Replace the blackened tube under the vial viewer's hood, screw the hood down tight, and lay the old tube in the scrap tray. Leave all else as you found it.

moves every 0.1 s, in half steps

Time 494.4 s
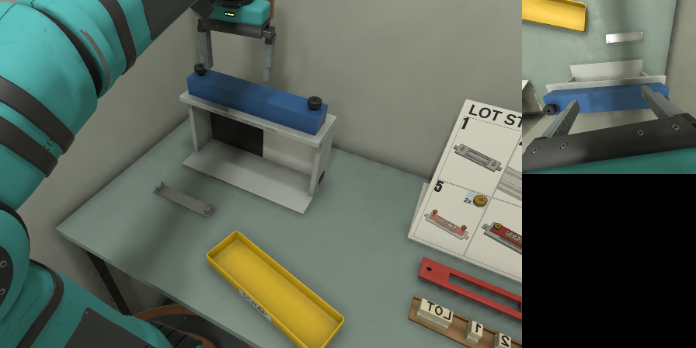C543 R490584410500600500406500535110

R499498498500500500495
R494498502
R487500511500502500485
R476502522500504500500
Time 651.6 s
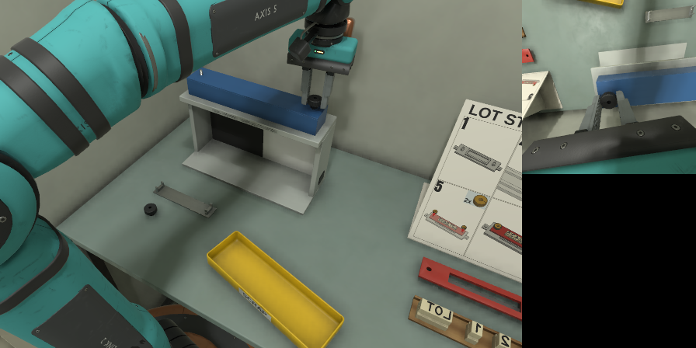C543 R527595402501600501406500533027

R499498496500452500500
R499498496500468500500
hold
hold
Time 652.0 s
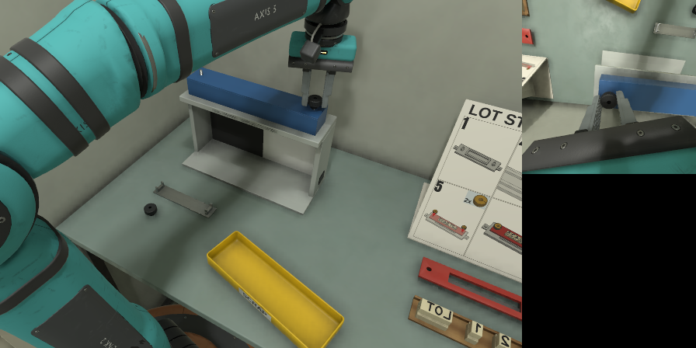C543 R527595402500600501401500516027

hold
hold
R498498498500488500500
R498498498500452500500
R500498498500416500500
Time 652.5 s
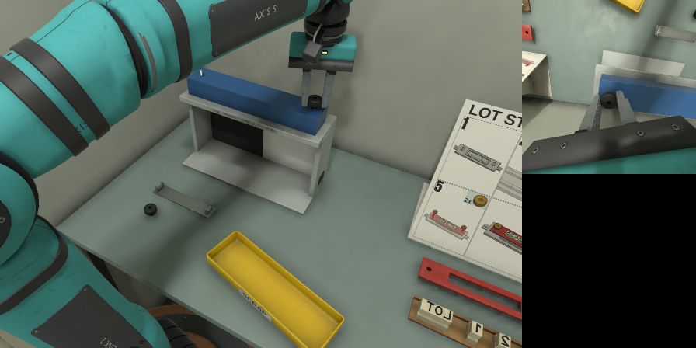C543 R527595402500600501400500508027

R500498498500392500500
R500498498500382500500
R498498498500380498500
R499498497499378497500
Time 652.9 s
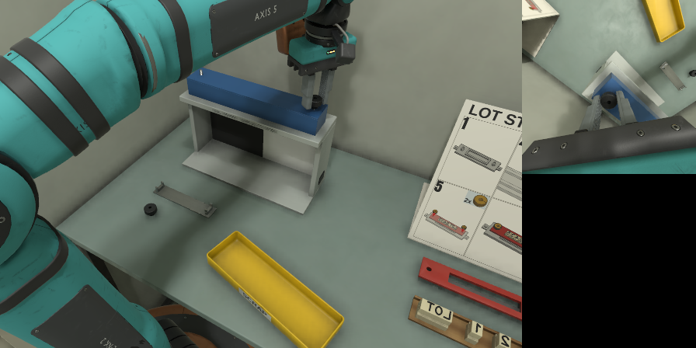C543 R527595402500600501416501446027

R499498497498378499500
R500498497499378499500
R499498498499378498500
R499498498499378498500
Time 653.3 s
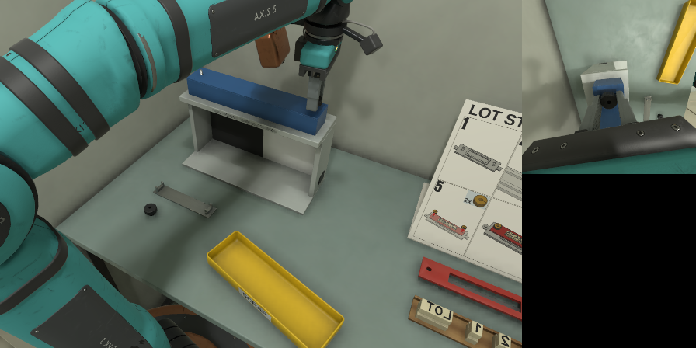C543 R527595402500600501462501407027

R499498498498378499500
R500498498498392500500
R500498498498428500500
hold
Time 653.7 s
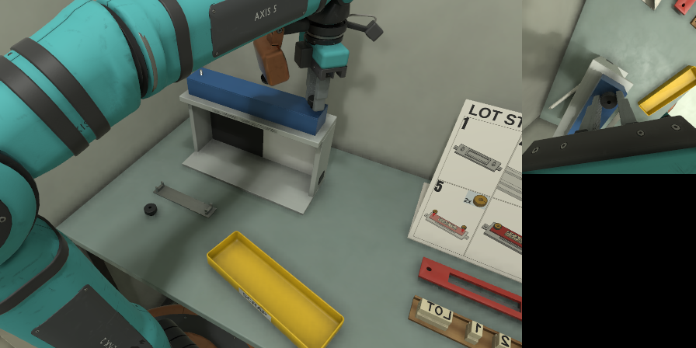C543 R527595402500600501532500405027

hold
hold
hold
R499496497
R499494497
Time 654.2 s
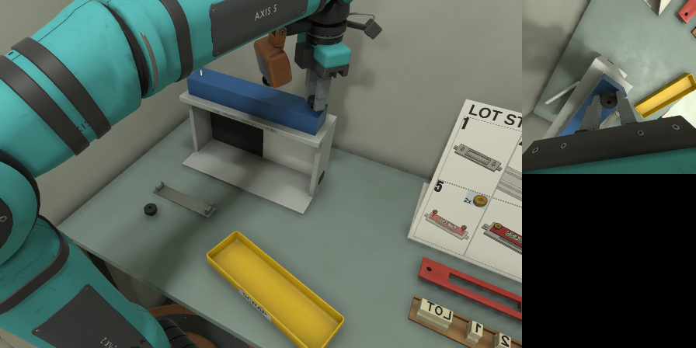C543 R527595402500600500536500407027

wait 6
R499496497
hold
hold
R499496497
R501494498
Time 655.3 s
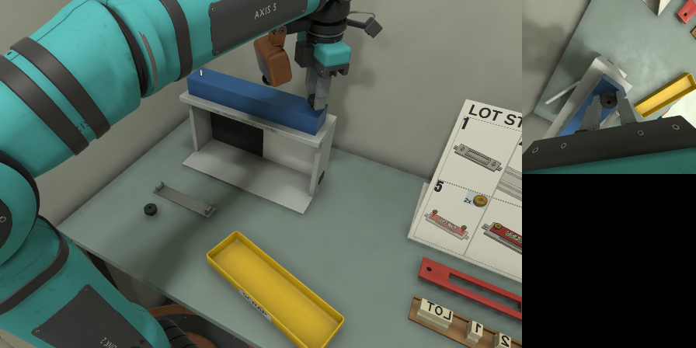C543 R527595402500600500536500407027

hold
hold
R498496499
hold
hold
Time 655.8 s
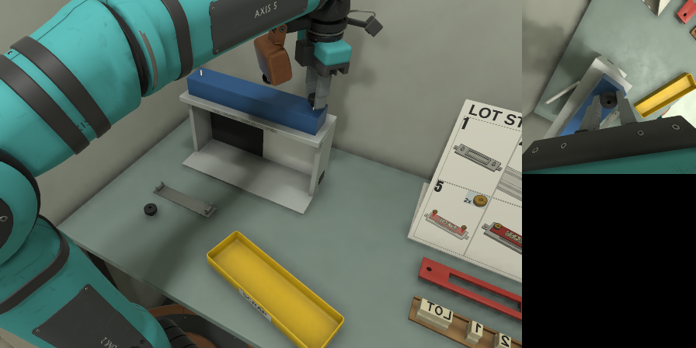C543 R527594402500600500536500407027

hold
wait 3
R499488497500500500490
R499478497
R499464497
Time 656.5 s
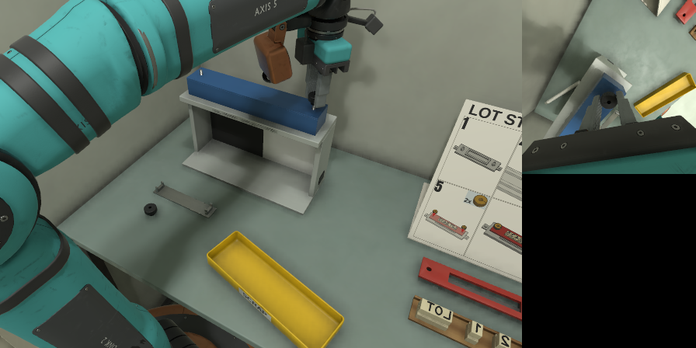C543 R527593402500600500536500407027

R495456496
R485456490500504500500
R469462481500510500500
R444478468500520500500
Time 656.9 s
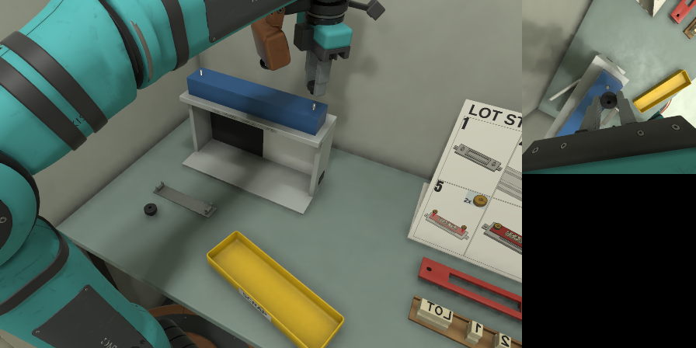C543 R526586401500600500534500406027

R422496457500526500500
R409506449500532500500
R403512445502534501500
R402512444501534502500
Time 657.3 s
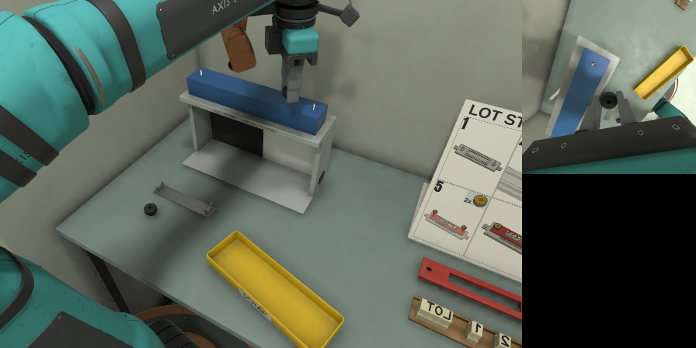C543 R512587394501600500518500402027

R403512443500534502500
R402512445500534502500
R404512446500534500500
R406514445500536500500
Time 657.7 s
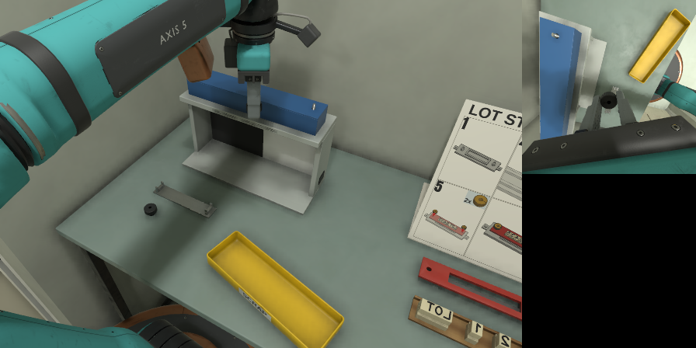C543 R496589385501600500498500400027

R409520446500534502500
R415538456500530502500
R424558469500524502500
R430576481500520502500
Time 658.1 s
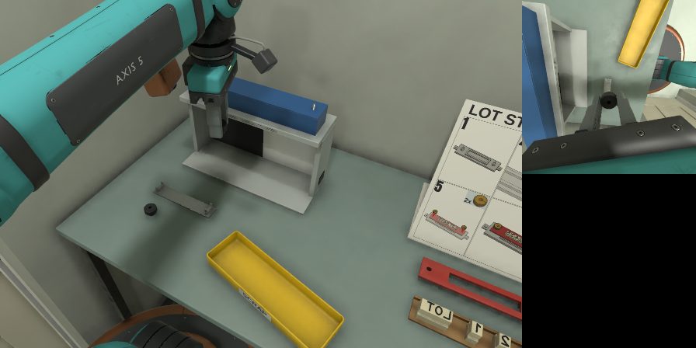C543 R482595377501600500480500402027

R434586487500520502500
R438590490502518501500
R439592489502518501500
R441592490501518502500
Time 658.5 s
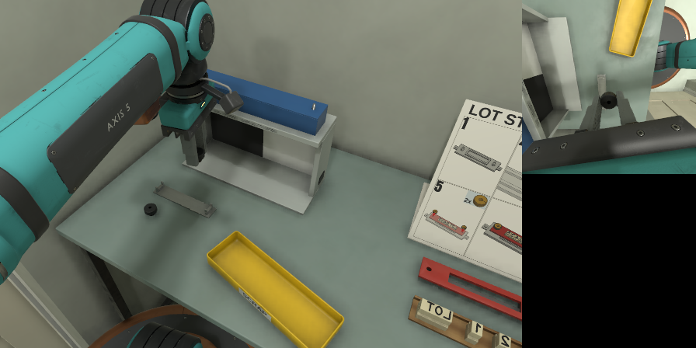C543 R471609375501600500469500405027

R440592490501518502500
R440592491501518502500
R441592492501518502500
R455596495501516502500
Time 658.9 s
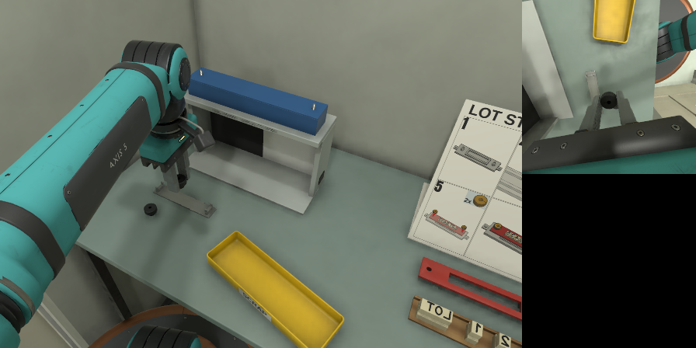C543 R461625374501600500459500409027

R468600497501512502500
R481598498500508500500
R490590498500506500500
R497576499502504499500
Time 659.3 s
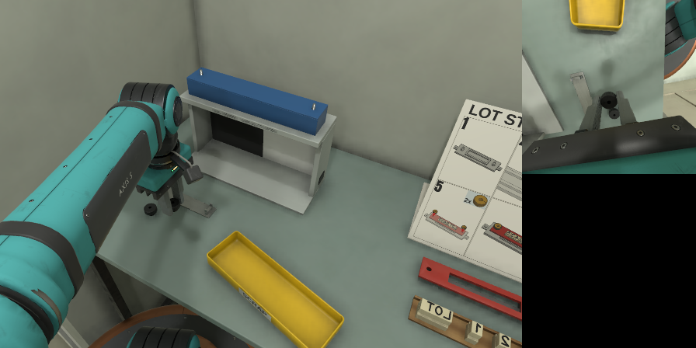C543 R457641373500600499454500411027

R500564500503504501500
R498548501
R498536501500502500500
R498522501
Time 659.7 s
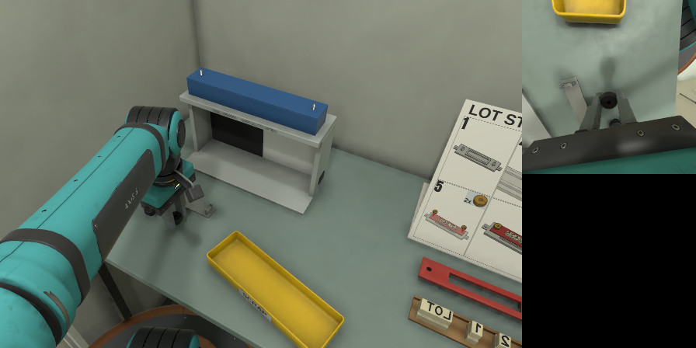C543 R457650373500600500452500412027

hold
hold
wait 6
R501500502
hold
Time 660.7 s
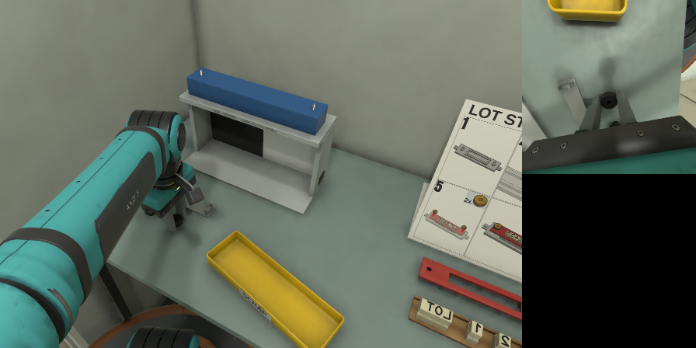C543 R457652373500600500452500412027

R500502500
R500504500
R500506500
R500506500
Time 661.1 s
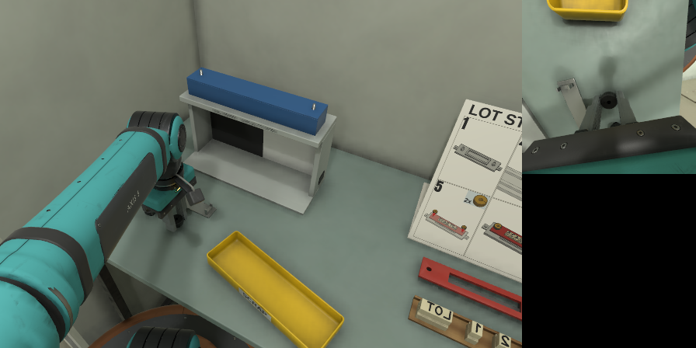C543 R457653373500600500452500412027

R500504500
R500504500
R500504500
R500506500
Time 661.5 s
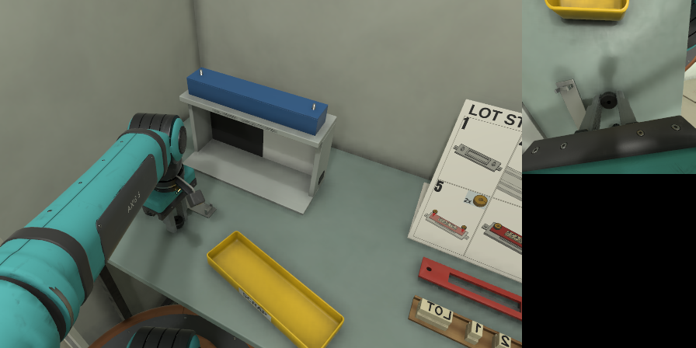C543 R457654373500600500452500412027

R498506501
R498506501
hold
R500498500
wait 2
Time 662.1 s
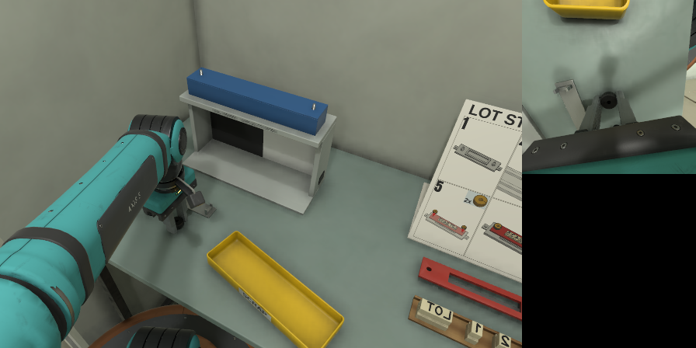C543 R457654373500600500452500412027

hold
hold
hold
R500500500500500500515
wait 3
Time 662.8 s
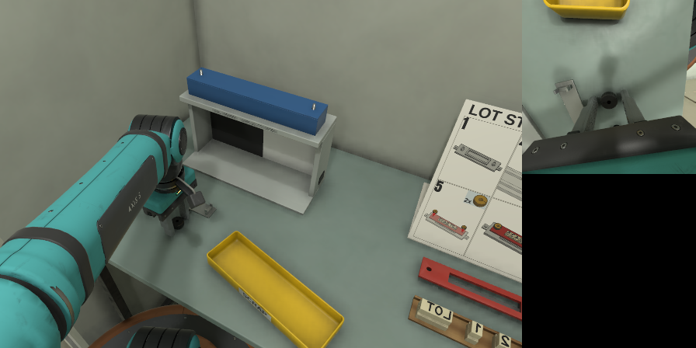C543 R457654373500600500452500412042

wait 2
R498490501
R498480501
R498464501
R500454500
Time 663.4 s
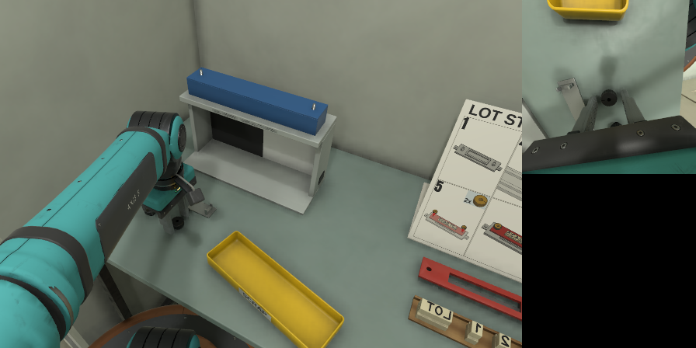C543 R457652374500600500452500412042

R501440502
R505428504500502500504
R511418512
R519410522500500500506
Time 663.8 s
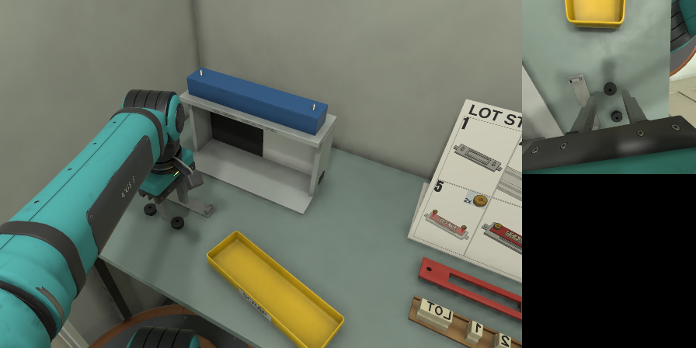C543 R458641374500600500451500413046

R525406529
R531404535500500500505
R533404539
R534404541499500498505
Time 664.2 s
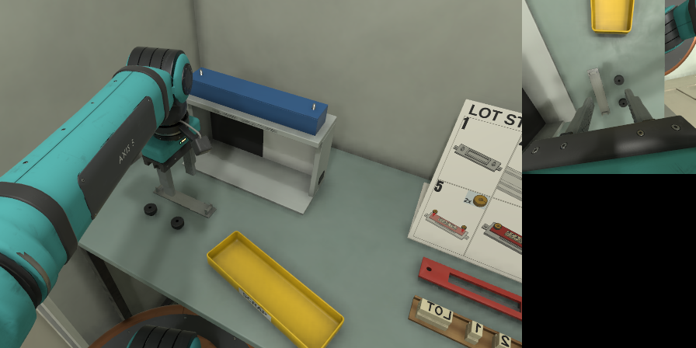C543 R462625380500600500452500413056

R533406543
R535406542499500498505
R535404542
R534404541500500500505
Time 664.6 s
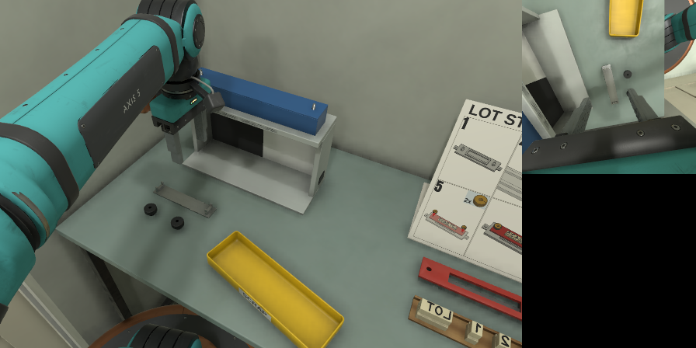C543 R468610387500600500452500412066

R534406541
R534412545
R540428556
R548448567500500500503
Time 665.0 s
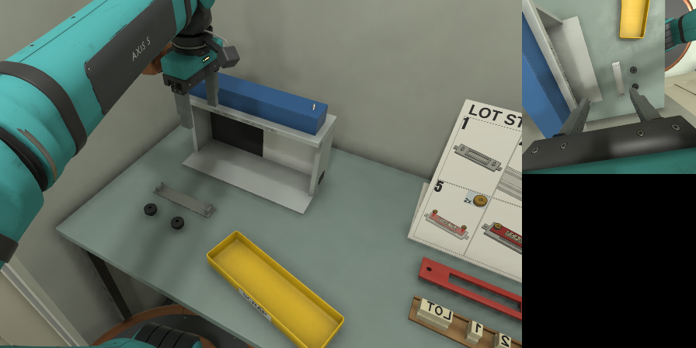C543 R474595394500600500452500412071

R555466579
R558478585
R558484589
R557488587
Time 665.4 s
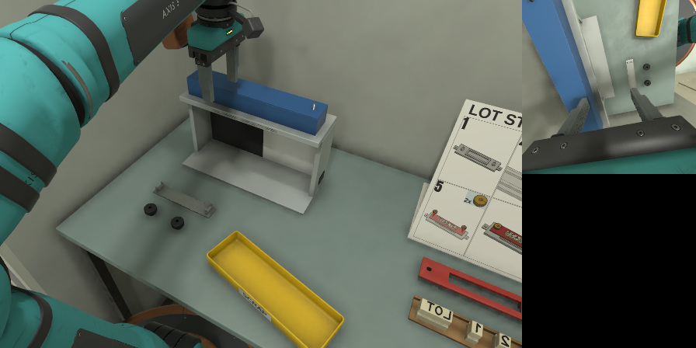C543 R483590408500600500452500412074

R552494579
R543500565499500498503
R531512544
R520522528
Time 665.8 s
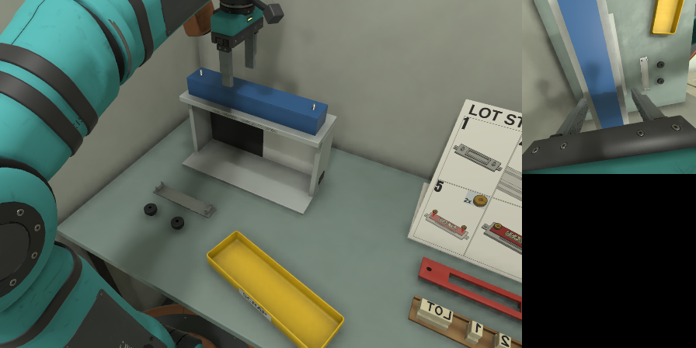C543 R491590420500600499452500412077

R509526513
R503522505
R501514502
hold
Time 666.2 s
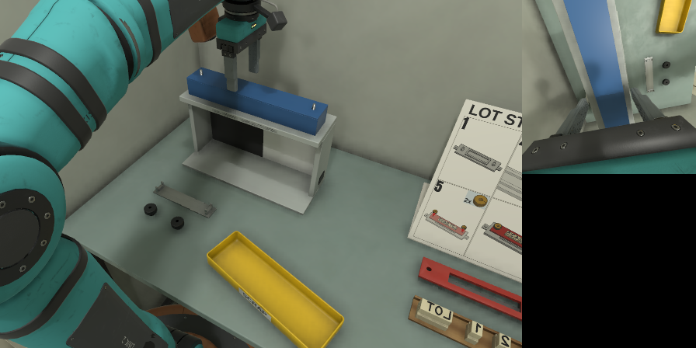C543 R492594422500600499452500412077

R499502498
hold
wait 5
R500498496
hold
